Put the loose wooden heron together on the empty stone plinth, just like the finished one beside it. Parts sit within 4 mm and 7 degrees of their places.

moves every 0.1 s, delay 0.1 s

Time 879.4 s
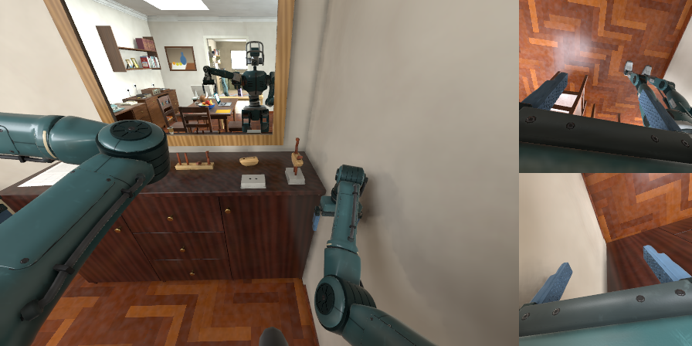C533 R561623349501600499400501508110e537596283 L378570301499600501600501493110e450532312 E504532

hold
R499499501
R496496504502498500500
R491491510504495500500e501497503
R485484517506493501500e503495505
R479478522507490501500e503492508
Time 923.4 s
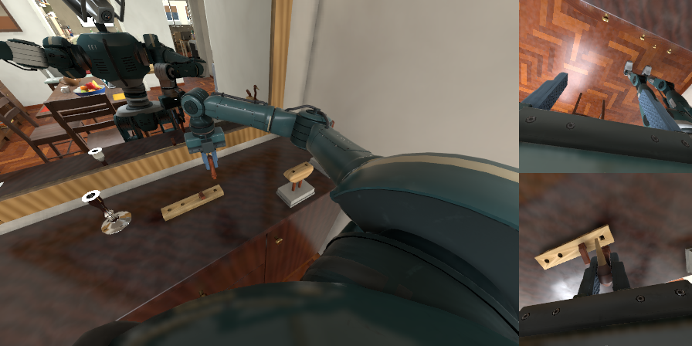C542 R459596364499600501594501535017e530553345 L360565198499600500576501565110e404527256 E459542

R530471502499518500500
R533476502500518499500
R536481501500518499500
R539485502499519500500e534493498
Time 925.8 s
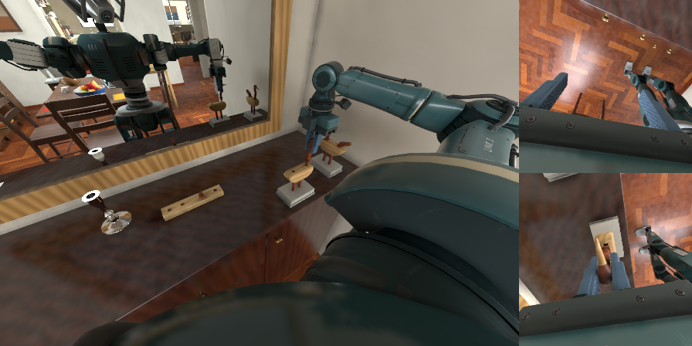C542 R541584368500600500554500416017e597539319 L360565198499600500576501565110e404527256 E459542

R500501500
R500503500500499500500
R499505499
R499505499500499500500
R500505500
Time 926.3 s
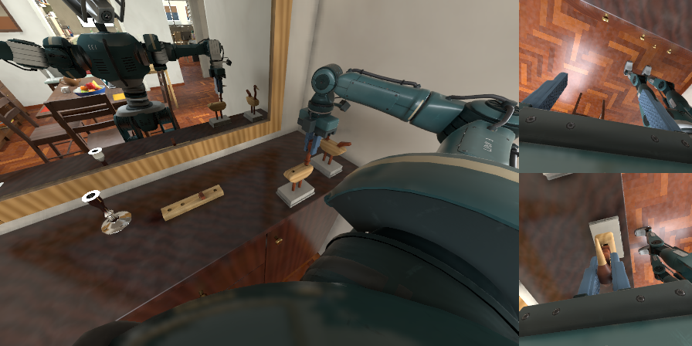C542 R541585368500600500554500416017e597539319 L360565198499600500576501565110e404527256 E459542

R500506500
R500507500
R500499500
hold
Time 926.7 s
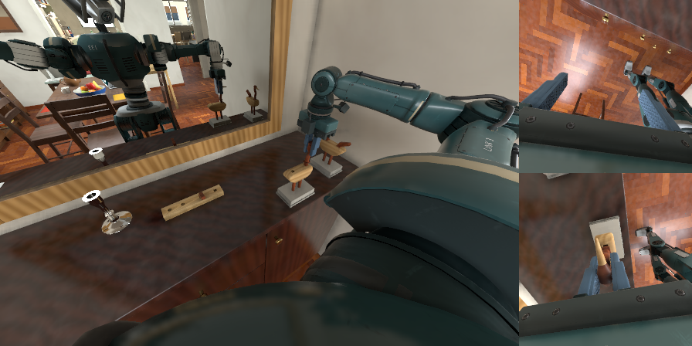C542 R541586368500600501555501416017e597539319 L360565198499600501576500565110e404528257 E459542

hold
hold
hold
hold
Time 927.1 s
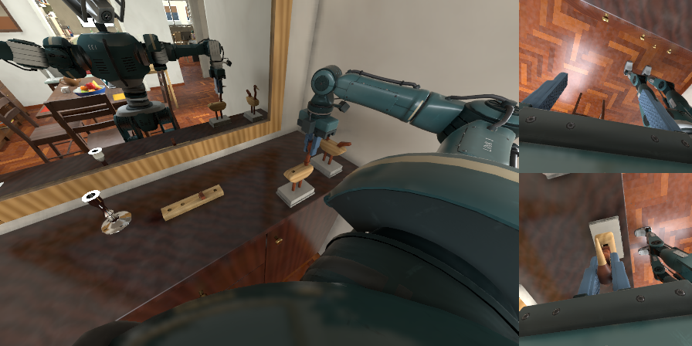C542 R541586368500600500555500416017e597539319 L360565198499600500576501565110e404528256 E459542

R500498500
R500496500
R500496500499499499500
R502498500
R502501500499499500500
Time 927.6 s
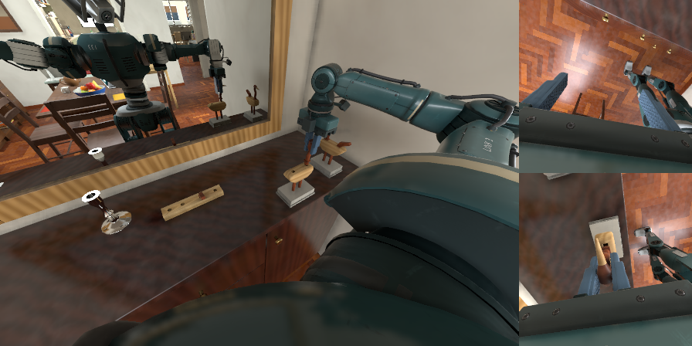C542 R541584368500600500555500417017e597539319 L360565198499600500576501565110e404527256 E459542

R501504499
R500505499
R500506500
R500506500
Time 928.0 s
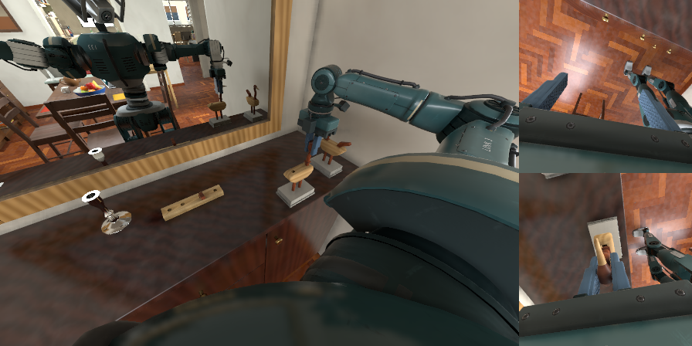C542 R541586368500600499556499417017e597539319 L360565198499600500576501565110e404527256 E459542

R500500500
R500499500
hold
R500499500
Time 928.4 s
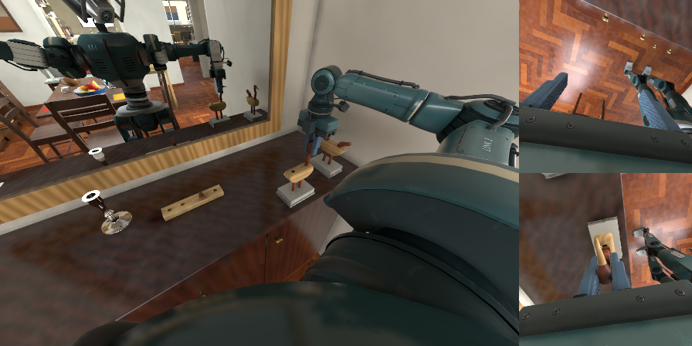C542 R541586368500600499556499417017e597539319 L360565198499600500576501565110e404528256 E459542

hold
hold
R500499500
R500498500
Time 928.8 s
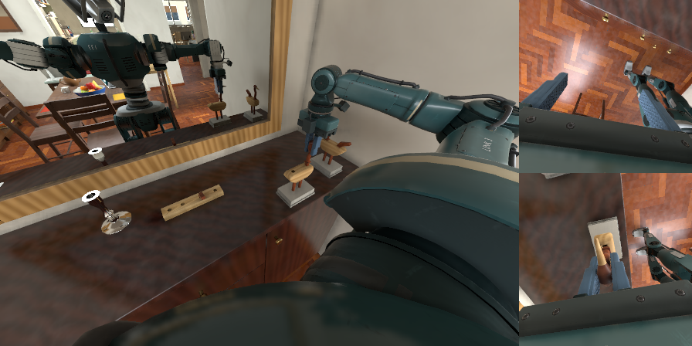C542 R541586368500600499556499417017e597539319 L360565198499600500576501565110e404527256 E459542

R500497500
R500497500501502500500
R500499501502503500500
R500502501
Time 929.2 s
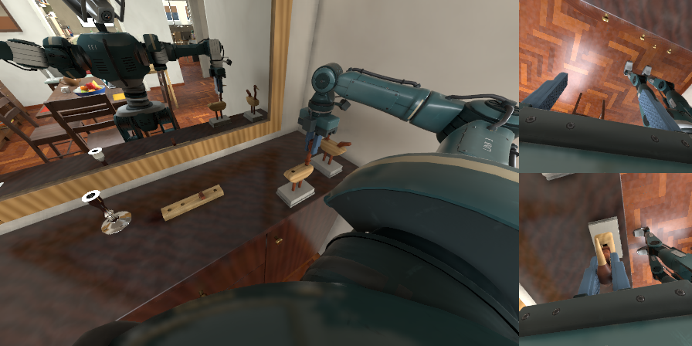C542 R541584368500600500555500416017e597539319 L360565198499600500576501565110e404527256 E459542

R501504500
R501505500
R500506500
R500506500
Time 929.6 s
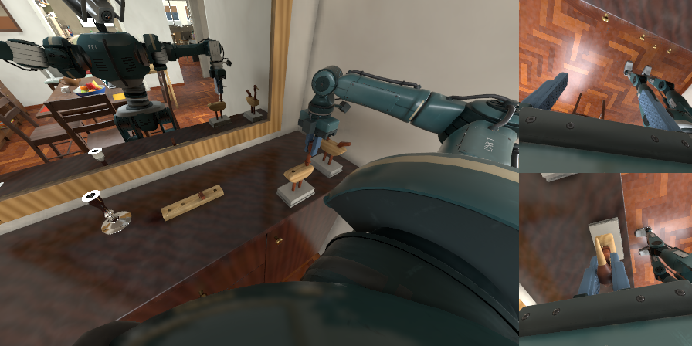C542 R541586368500600501554500416017e597539319 L360565198499600500576501565110e404527256 E459542

R500505500
R500505500
R500504500
hold
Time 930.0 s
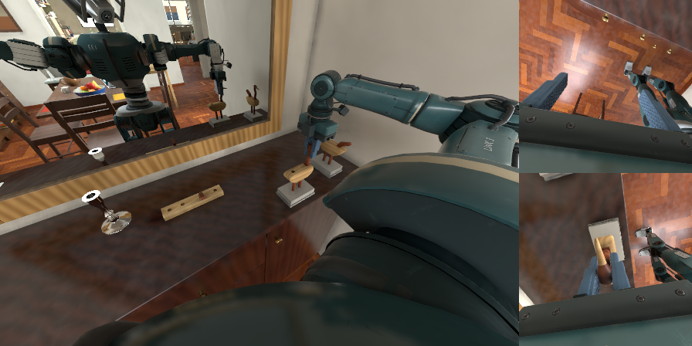C542 R541589368500600501554500416017e597539318 L360565198499600500576501565110e404527256 E459542

hold
R500500500500500500514
hold
hold
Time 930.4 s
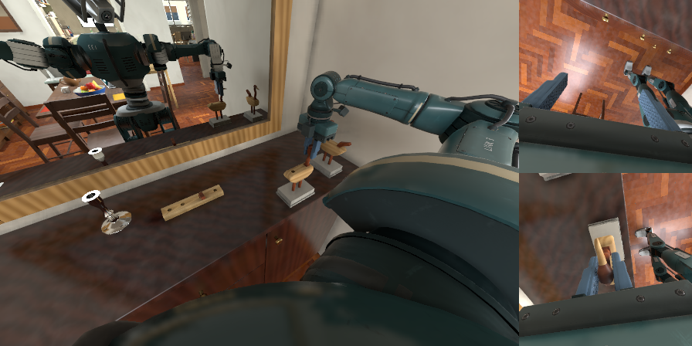C542 R541589368500600501554500416025e598539318 L360565198499600500576501565110e404527256 E459542

hold
hold
R500493500
R500483500
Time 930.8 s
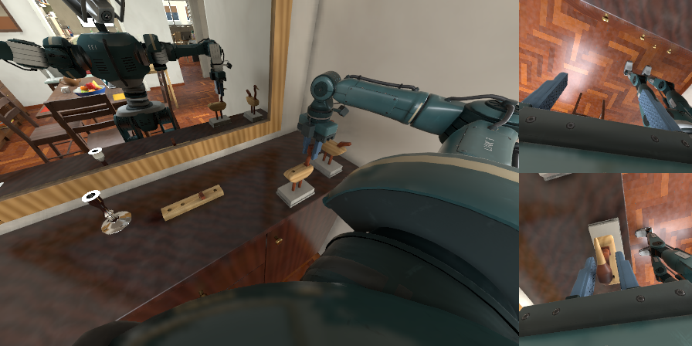C542 R541589368500600501554500416031e598539318 L360565198499600500576501565110e404527256 E459542

R499474500
R499468500
R492472499500503500500
R482482497500507500500
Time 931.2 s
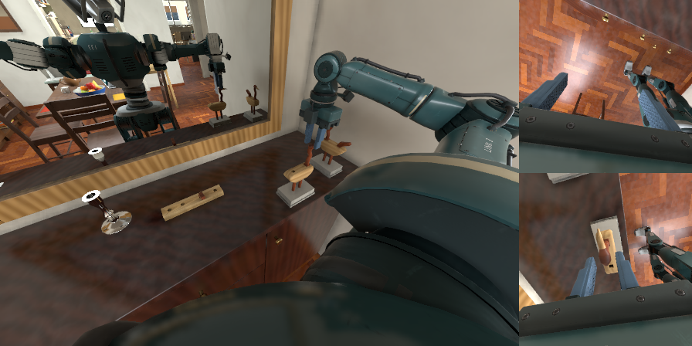C542 R541576368500600501553501415031e597539320 L360565198499600500576501565110e404527256 E459542

R470491495499512500500
R459496494499516500500
R453498494500518501500
R452499493500518501500
